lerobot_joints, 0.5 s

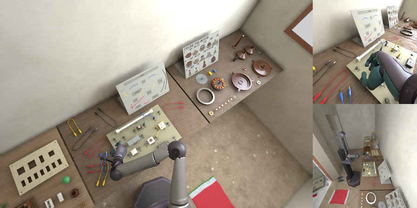R joints 15 72 72 111 55 -84 -17, 547 239 155, 41 36 -84, 67 -75 0, 9, tips 17 30 106, 18 64 107, 6 44 74, -10 40 66, -21 39 59. Torso joints 732. Base. Camera 319 130 1323, 35 -20 -91, -31 -95 9
{"j1.pos": 14.6, "j2.pos": 71.6, "j3.pos": 71.8, "j4.pos": 110.9, "j5.pos": 55.1, "j6.pos": -84.0, "j7.pos": -17.1, "grip.pos": 9, "thumb_x.pos": 17.4, "thumb_y.pos": 30.4, "thumb_z.pos": 106.3, "index_x.pos": 17.6, "index_y.pos": 64.3, "index_z.pos": 107.5, "middle_x.pos": 6.4, "middle_y.pos": 43.7, "middle_z.pos": 74.0, "ring_x.pos": -9.7, "ring_y.pos": 39.9, "ring_z.pos": 66.0, "little_x.pos": -20.9, "little_y.pos": 39.1, "little_z.pos": 59.5, "t1.pos": 731.7, "forward.pos": 0.0, "left.pos": 0.0, "turn_left.pos": 0.0}

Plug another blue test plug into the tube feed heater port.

{"j1.pos": 14.8, "j2.pos": 71.5, "j3.pos": 71.8, "j4.pos": 111.0, "j5.pos": 55.1, "j6.pos": -83.9, "j7.pos": -17.1, "grip.pos": 9, "thumb_x.pos": 17.5, "thumb_y.pos": 30.0, "thumb_z.pos": 106.4, "index_x.pos": 17.5, "index_y.pos": 64.0, "index_z.pos": 107.4, "middle_x.pos": 6.1, "middle_y.pos": 44.0, "middle_z.pos": 73.7, "ring_x.pos": -10.0, "ring_y.pos": 40.3, "ring_z.pos": 65.4, "little_x.pos": -21.2, "little_y.pos": 39.6, "little_z.pos": 59.0, "t1.pos": 731.7, "forward.pos": -29.1, "left.pos": 93.2, "turn_left.pos": 0.1}
